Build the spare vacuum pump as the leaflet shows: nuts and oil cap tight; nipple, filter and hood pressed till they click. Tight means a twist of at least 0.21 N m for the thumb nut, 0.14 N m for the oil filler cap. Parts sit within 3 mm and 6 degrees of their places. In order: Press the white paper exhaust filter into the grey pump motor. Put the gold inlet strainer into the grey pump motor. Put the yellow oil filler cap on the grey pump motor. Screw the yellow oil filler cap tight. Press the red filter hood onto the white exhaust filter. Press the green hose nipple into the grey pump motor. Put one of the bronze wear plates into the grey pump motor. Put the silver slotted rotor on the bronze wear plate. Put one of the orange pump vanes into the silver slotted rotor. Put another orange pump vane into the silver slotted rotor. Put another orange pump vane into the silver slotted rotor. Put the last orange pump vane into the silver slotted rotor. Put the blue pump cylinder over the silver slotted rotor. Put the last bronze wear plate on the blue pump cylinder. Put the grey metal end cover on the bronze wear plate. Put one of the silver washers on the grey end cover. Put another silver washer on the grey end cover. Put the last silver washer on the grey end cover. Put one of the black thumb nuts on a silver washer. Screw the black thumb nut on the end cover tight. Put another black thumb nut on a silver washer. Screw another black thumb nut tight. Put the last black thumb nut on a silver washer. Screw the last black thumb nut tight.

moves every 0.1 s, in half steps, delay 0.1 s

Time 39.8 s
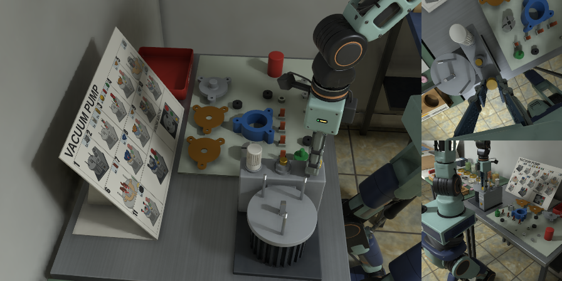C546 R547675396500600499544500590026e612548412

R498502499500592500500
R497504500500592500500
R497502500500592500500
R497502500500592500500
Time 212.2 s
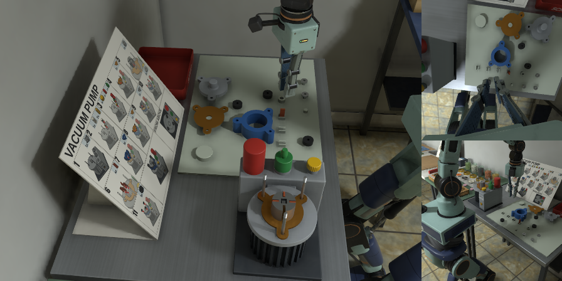C546 R539674453501600499477501597016e602551426

R508548558502534501500
R506550553500532500500
R507556546500528500500
R507562538503522500500
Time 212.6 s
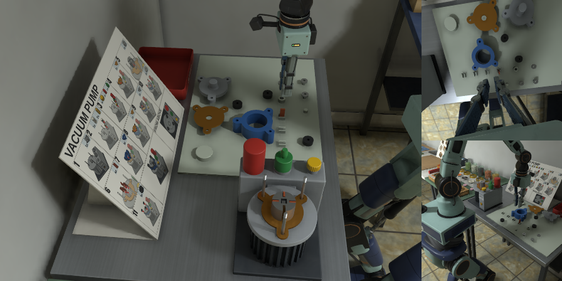C546 R541685465500600499502501600016e593555432

R506564521503512500500
R502562507
R502554501
R500542500
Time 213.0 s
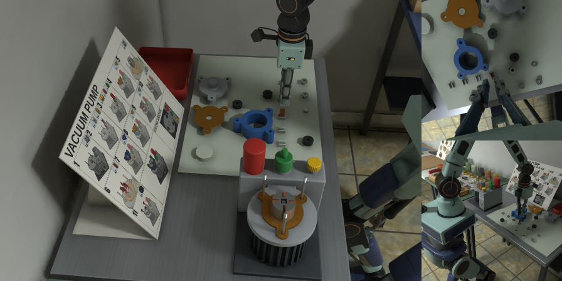C546 R542699469501600500510500600016e584560437

R500530500
R500518500
R500508500
hold
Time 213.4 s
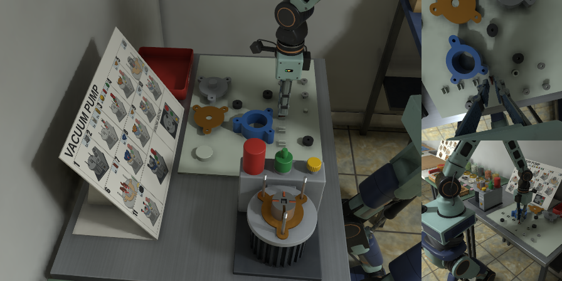C546 R542705469501600500509500600016e581562439

hold
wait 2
R500500500500500500484
hold
hold
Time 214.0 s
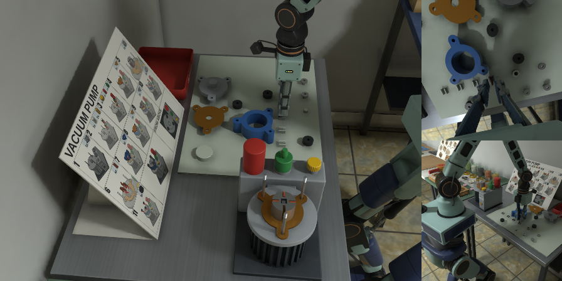C546 R542705469500600500509500600009e581562439

hold
hold
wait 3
R500494500
R500486500
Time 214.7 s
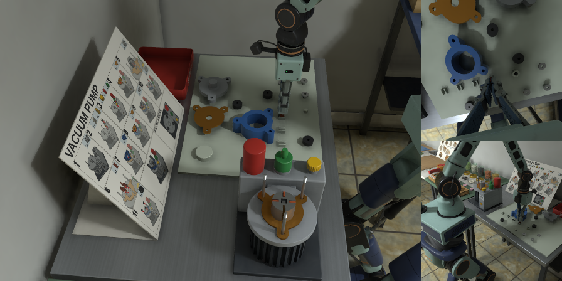C546 R542705469500600500509500600003e581562439

R500474500
R501462498
R500448497500496500500
R495436496500490500500
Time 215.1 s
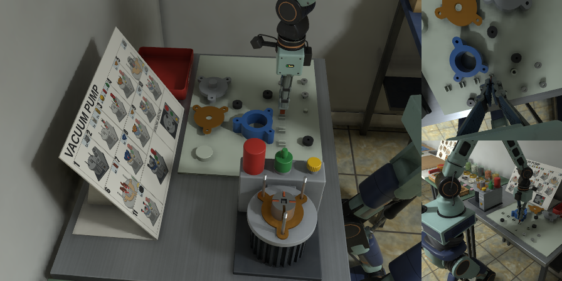C546 R542698469500600500509500600003e587558436

R495428493500482500500
R499420492500476500500
R501416490498474499500
R499414492498472499500
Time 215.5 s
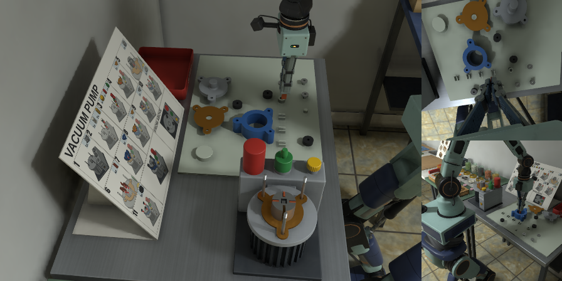C546 R541684468500600500497500600003e595554432

R498416493498472499500
R497416495500472500500
R496416489500472500500
R496422480498470499500
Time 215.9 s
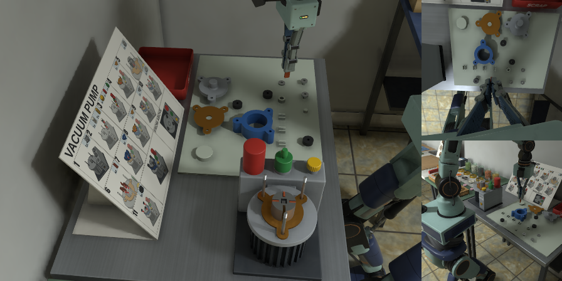C546 R541663466499600500473500596003e609549426

R493438462498468499500
R492458442500468500500
R491478423501470498500
R490492414500472497500
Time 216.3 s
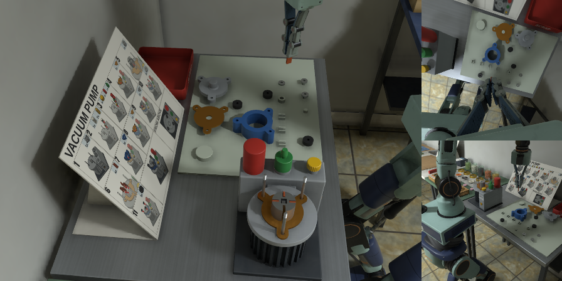C546 R540650456500600500452499588003e616547422

R487502412498472499500
R487504414497472500500
R489504416499474502500
R490502414499474502500
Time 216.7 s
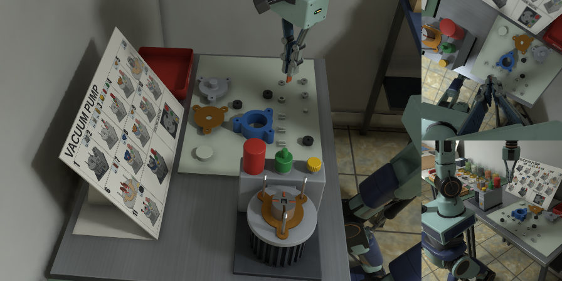C546 R537650436500600500434500575003e617547420

R490500414499472502500
R489498413498472499500
R490500414498472499500
R489502416497472500500
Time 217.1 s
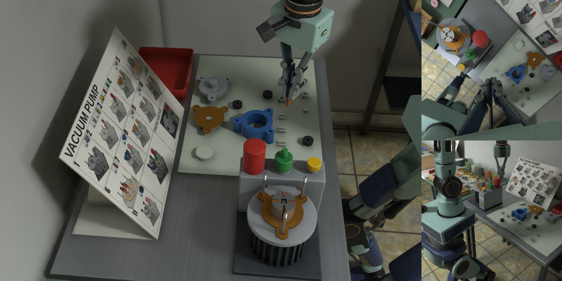C546 R535650417500600501420500560003e616547418

R489502416499472502500
R489502413500474500500
R490502414500474500500
R490500414497472500500
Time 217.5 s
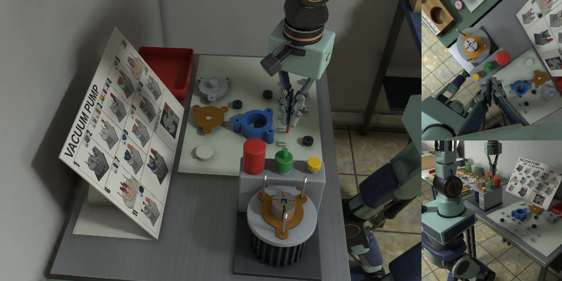C546 R533651401500600501410500544003e613548416

R491500413497472500500
R489500413499472502500
R487504417499472502500
R489510424500474500500
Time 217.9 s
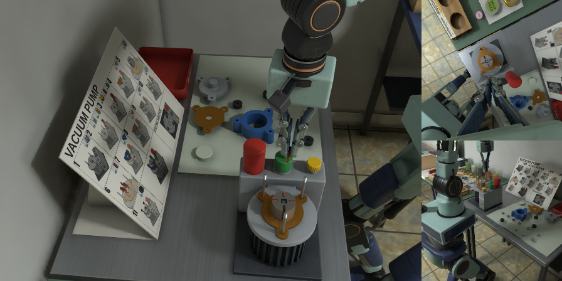C546 R531651382500600501403500524003e607549413

R492528442500482500500
R496544465497490500500
R499548486497496500500
R500542497
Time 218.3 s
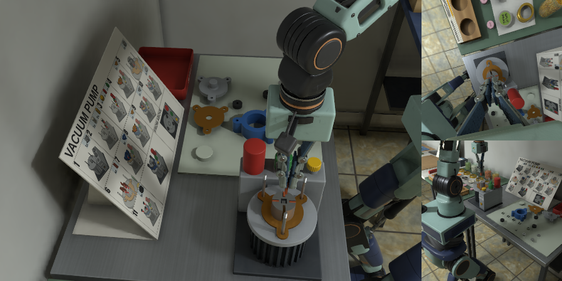C546 R529658369501600500400501510003e597552410

R498528499
R498518499
hold
R500502500
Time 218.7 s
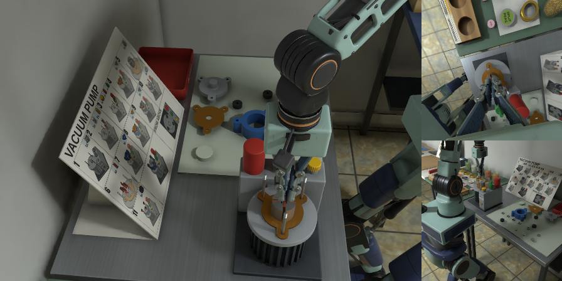C546 R529664368500600500400500510003e595553409

hold
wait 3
R501502498
R501504498
hold
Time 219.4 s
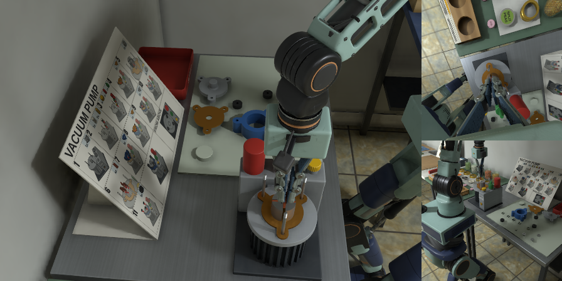C546 R529664368500600500400500510003e595553409

R500504500
R500506500
R500510500
R502510501
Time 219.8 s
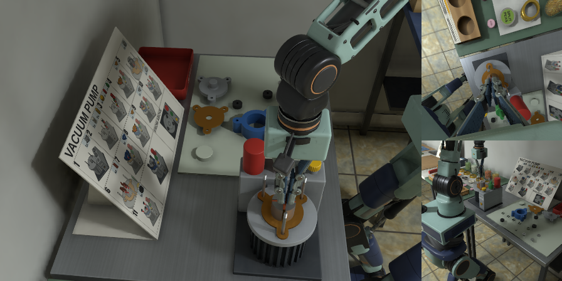C546 R529666368500600500400500510003e595553409

R502510501
R500510500
R498510499
R498510499
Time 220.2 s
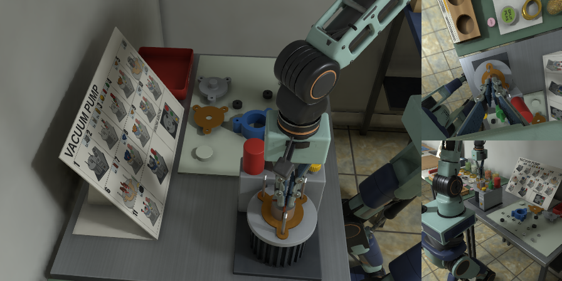C546 R529668368500600500400500510003e594554409

R500510500
R500510500
R500510500
R500510500
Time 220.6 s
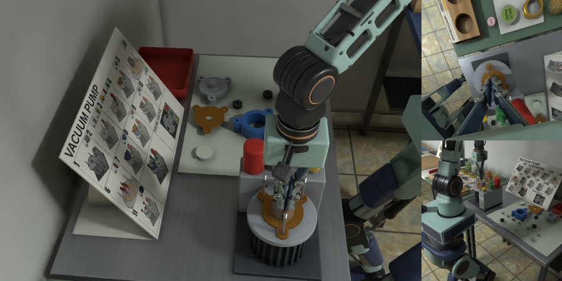C546 R529670368500600500400500510003e593554408

R500510500
R501510498
R501508498
R500504500
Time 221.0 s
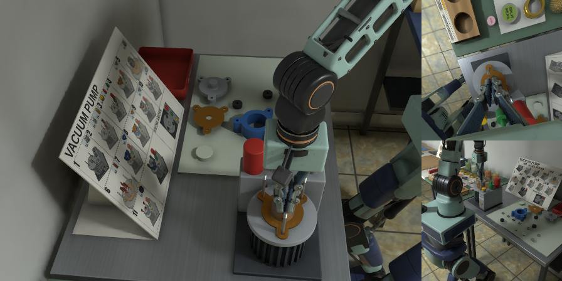C546 R529672368500600500400500510003e592555408

hold
hold
R500500500500500500514
R500500500500500500510
hold
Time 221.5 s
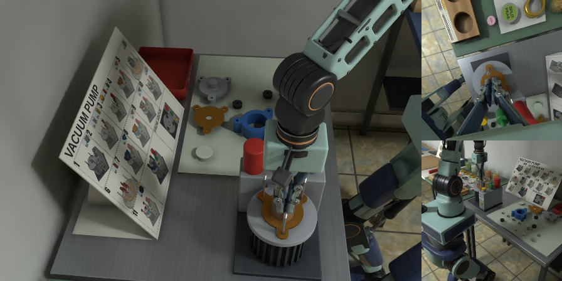C546 R529672368500600500400500510010e591555408

R500500500
hold
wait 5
R500494500
R498484499
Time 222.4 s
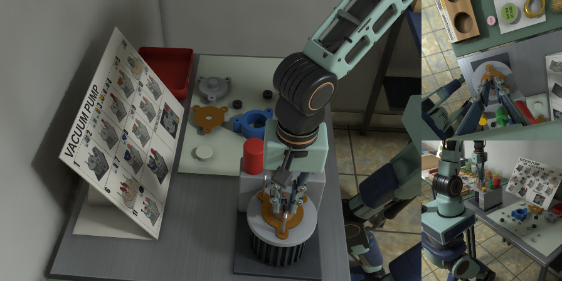C546 R529672368500600500400500510016e592555408

R498472499
R500460500
R500446506
R501440514500502500506
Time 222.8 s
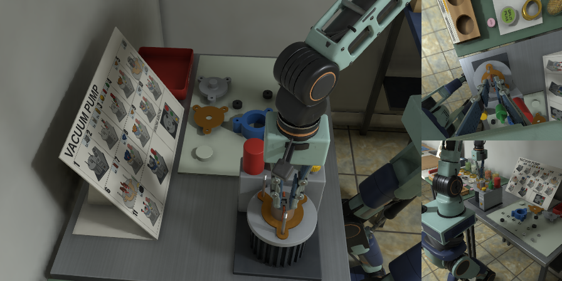C546 R529665368500600500400500510016e596553409

R501452530500510500500
R499470547500522500512
R496488563500530500500
R493498571500532500507
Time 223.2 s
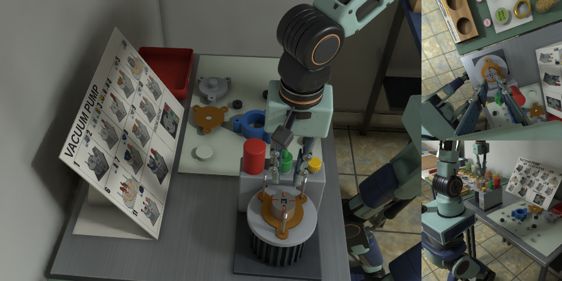C546 R529656376500600500402500521028e602550412

R494502577501534498500
R494500577501534498508
R495500581500534500500
R495500581500532500508
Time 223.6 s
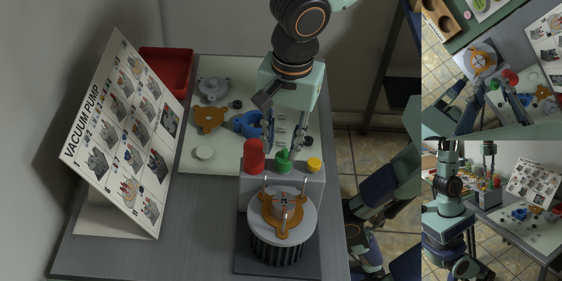C546 R528656393500600500411500545041e605549415

R495500578500532500500
R497502577501534498508
R499504577503534500500
R498504578502534501508
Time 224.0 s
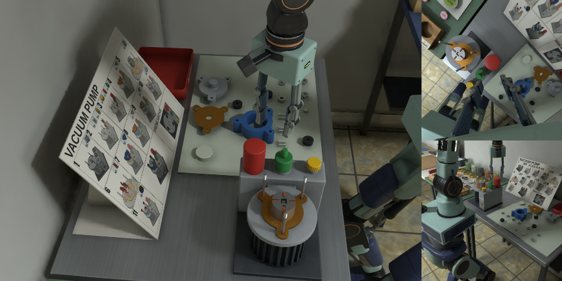C546 R527656410500600499425501566054e606549418

R497506577500532500500
R496510574500532500507
R493522568501534498500
R494532564503534500508
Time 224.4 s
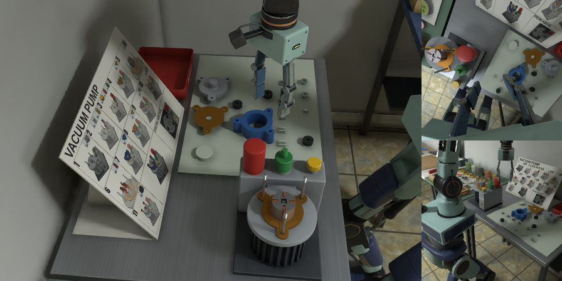C546 R526658426500600499444501583067e604550421

R494542559502532501500
R497550558500534500508
R495554557500534500500
R495554557502532501508
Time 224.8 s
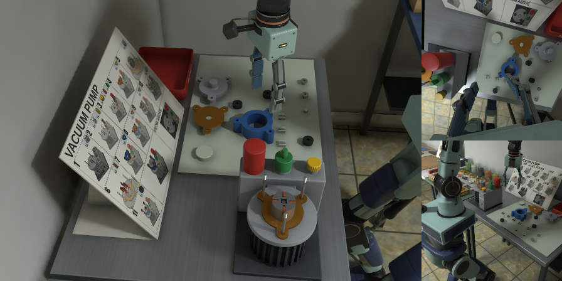C546 R525668440500600499467501594080e597552424

R497552556502532501500
R499554552502532501508e466518526
R498556548500532500500
R499560544500532500500
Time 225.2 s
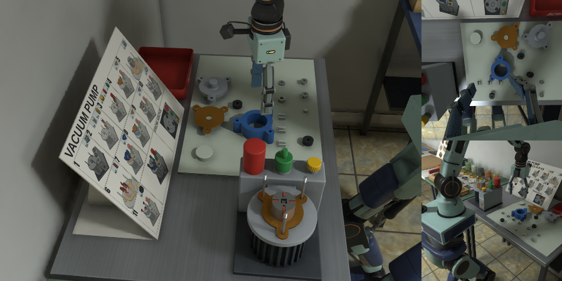C546 R524680452500600500491500600094e588556430

R496566531502520501500
R500574518502508501500
R501574508
R497566503
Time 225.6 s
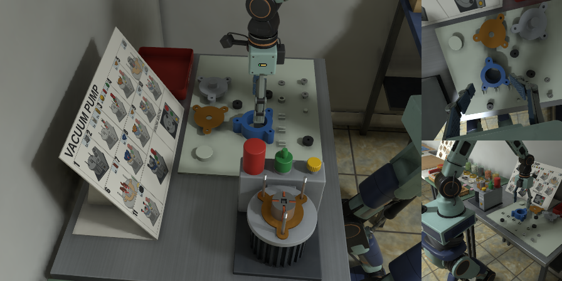C546 R524695458500600499504501600094e579563434

R500554500
R500544500
R500530500
R500520500
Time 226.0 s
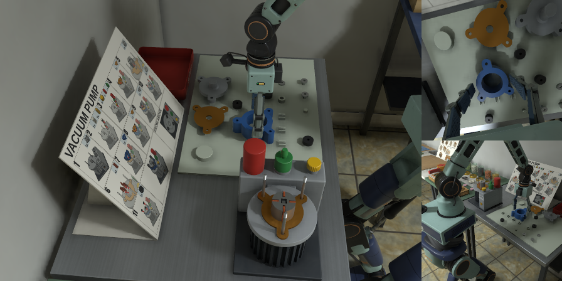C546 R524706458500600500504500600094e574567436

hold
R500502500
hold
hold
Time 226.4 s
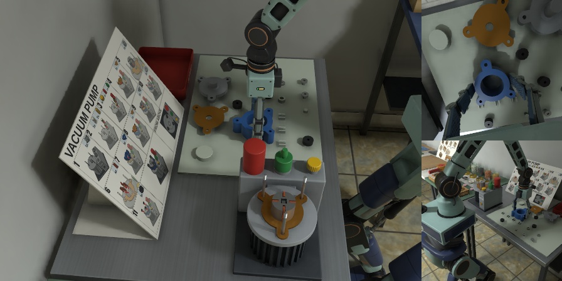C546 R524708458500600500504500600094e572568437

hold
R500500500500500500460
R500500500500500500460
R500500500500500500460
R500500500500500500460
R498500499500500500490
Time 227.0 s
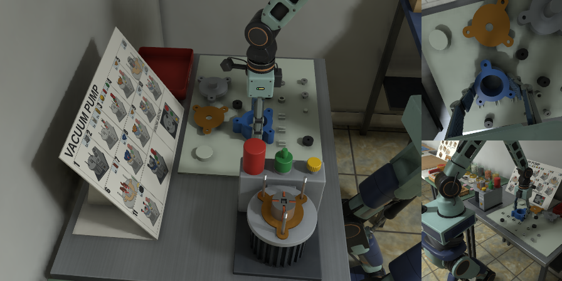C546 R524708458500600500504500600081e572568437

R498500499500500500490
R500500500500500500490
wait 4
R498494499
R498484499
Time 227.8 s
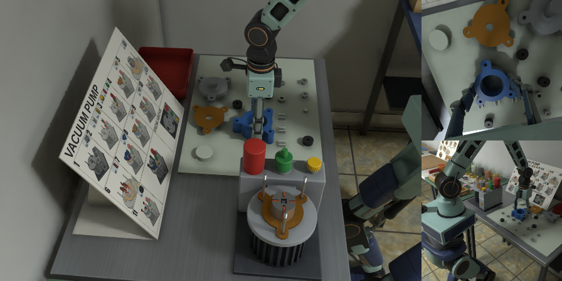C546 R523708458500600500504500600081e572568437

R498468499
R500452500
R500436500
R498428499500498500500
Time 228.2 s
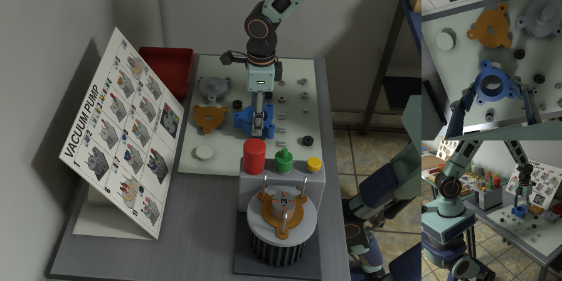C546 R523700458500600500504500600081e577564435

R498418493500494500500
R499414489500490500500
R500414479500480500500
R502420470500470500500
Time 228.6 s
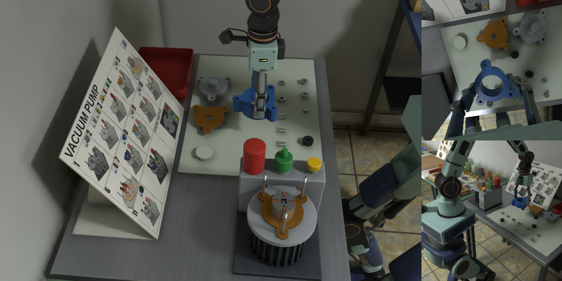C546 R523683455500600500495500600081e587557431

R505424464500466500500
R505424461500466500500
R505424461500466500500
R500426460500466500500
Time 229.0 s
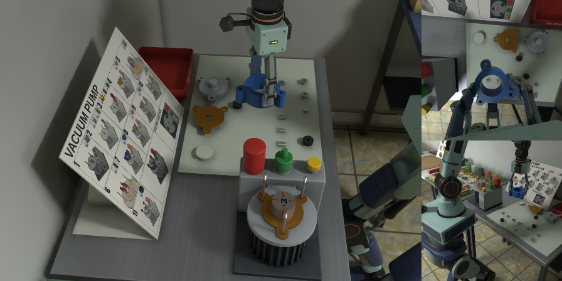C546 R524667447500600500469500595081e597552426

R500430460500468500500
R501436456500468500500
R504448447500466500500
R503460442500466500500
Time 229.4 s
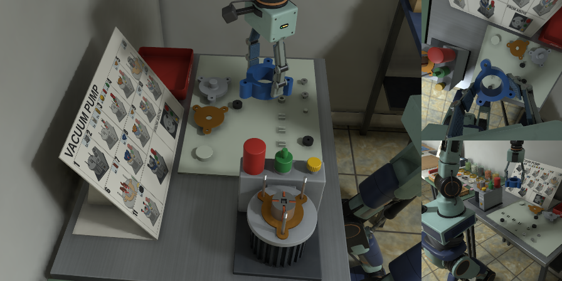C546 R525654437500600500446500584081e605550423

R506472439500468500500
R508482433500468500500
R509488426498468499500
R507490419498466499500
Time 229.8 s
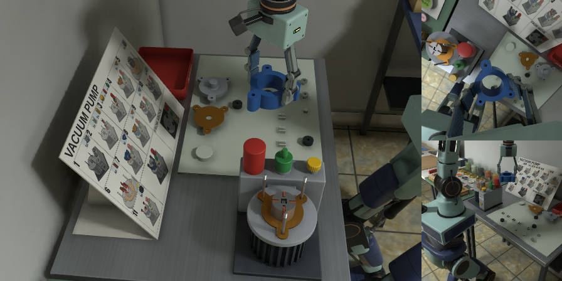C546 R526651422500600500427500568081e608549420

R506492417500466500500
R506494420500468500500
R505494422497468500500
R506496423497466500500
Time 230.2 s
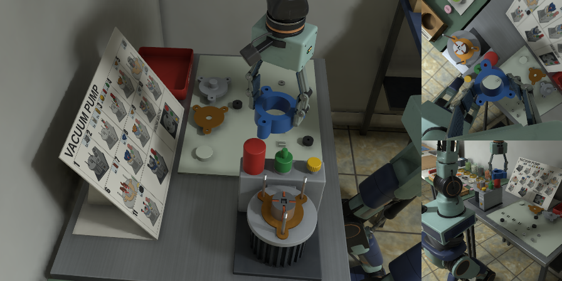C546 R527650406501600501414500550081e608549418

R506496423500466500500
R507496419500466500500
R506496423500468500500
R506498426499468502500
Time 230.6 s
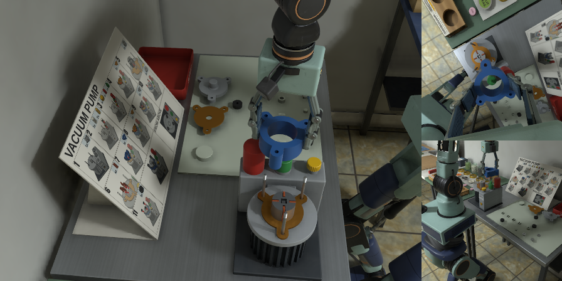C546 R529651387501600501403500523081e606549415

R504506437499474502500
R504516450498482499500
R503526463
R503528476
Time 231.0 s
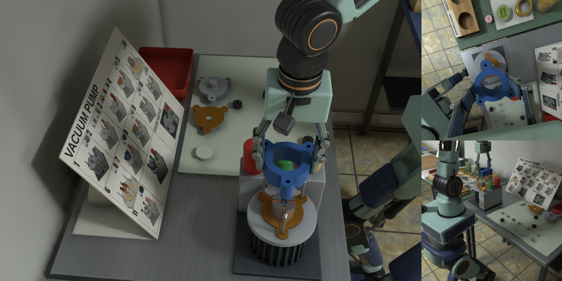C546 R529655375501600500400501509081e601551412

R503522484499500502500
R501510490
R501502496
hold
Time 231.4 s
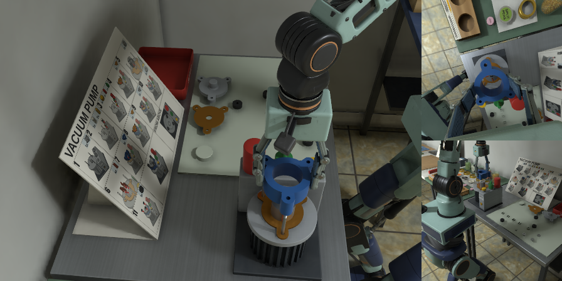C546 R529660373500600500400500509081e599552412

hold
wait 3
R502498501
R502500501503500500500
R502502501
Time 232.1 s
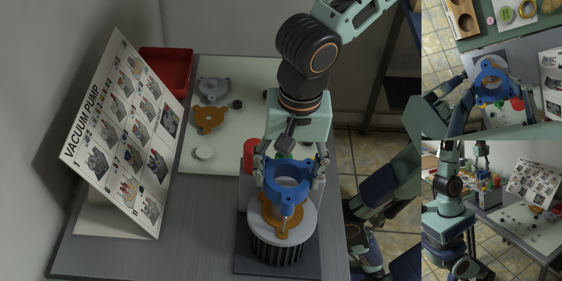C546 R530660373500600500400500509081e599552412

R500500500
R500502500
R499502502
R500502500
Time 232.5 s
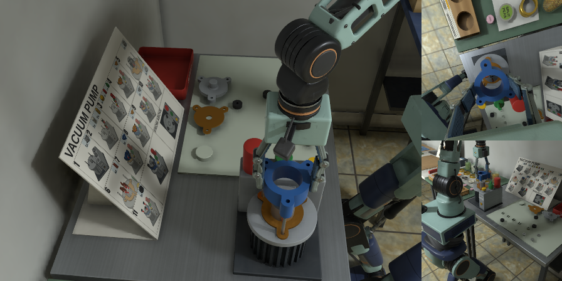C546 R529662373500600501400500509081e597552411

R502502501
R502502501
R500500500
R500500500
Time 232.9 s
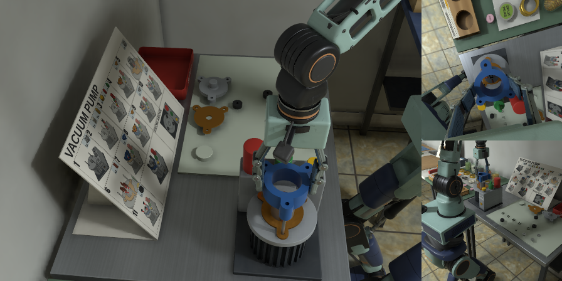C546 R529664373501600501400500509081e597552411

R500502500
R503502500
R503502500
R502502501
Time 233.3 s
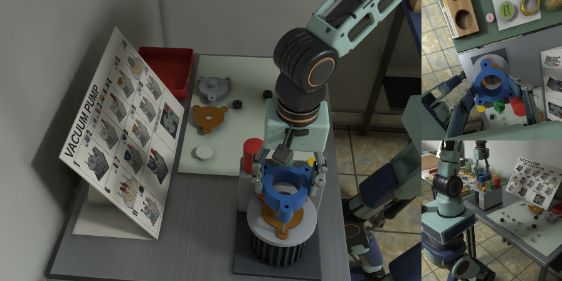C546 R530665373500600501400500509081e596553411

R500494500
R502492501
hold
hold
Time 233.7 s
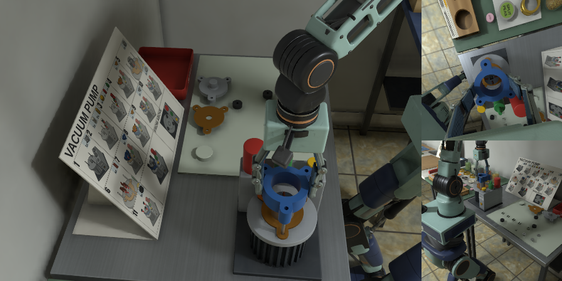C546 R530665373500600501400500509081e596553411

hold
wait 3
R500492500
hold
R501494498499500502500
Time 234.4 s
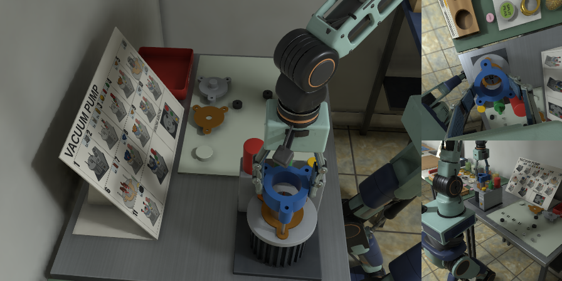C546 R529665373501600501400500509081e596553411

R501496498497500500500
R500498500497502500500
R499498502497502500500
R500498500497500500500
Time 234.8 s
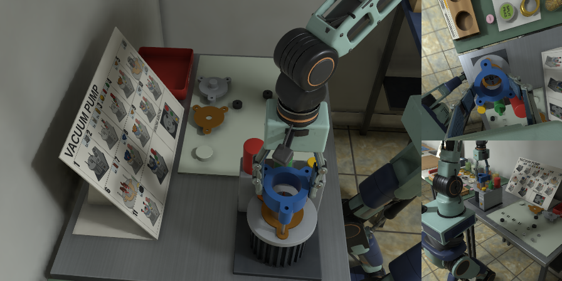C546 R529666373500600499401500510081e596552411

R502498501496500502500
R502498501
R500498500
R500500500498500499500
